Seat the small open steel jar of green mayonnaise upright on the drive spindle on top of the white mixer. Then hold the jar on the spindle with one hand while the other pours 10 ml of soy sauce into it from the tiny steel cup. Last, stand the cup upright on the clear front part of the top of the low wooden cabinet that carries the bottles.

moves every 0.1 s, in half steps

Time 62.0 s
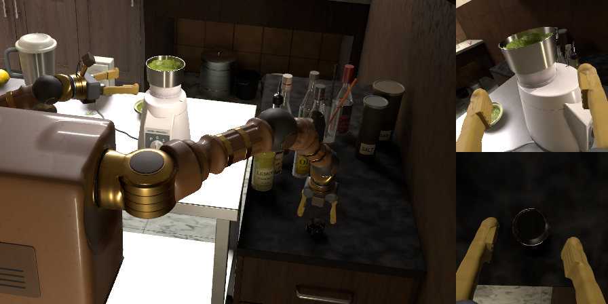C531 R577755593507596525596501471076e534656530 L443678627581510557557499418100e331691563

R493430473
R492438475
R492448480
R494462485
R496474489
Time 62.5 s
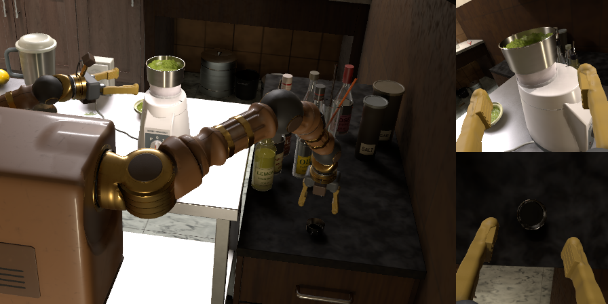C531 R576745590507596525596500471076e535643527 L443678627581510557557499418100e331691563

hold
hold
hold
hold
hold
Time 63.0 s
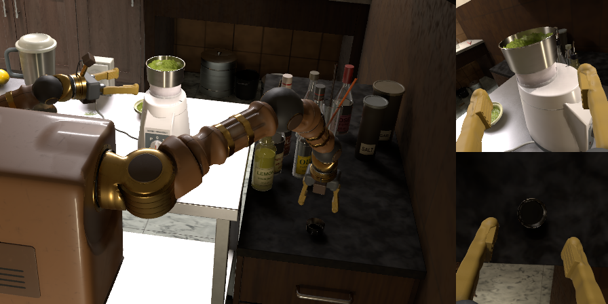C531 R576744590507597525596501471076e535642526 L443678627581510557557499418100e331691563

hold
hold
hold
hold
hold
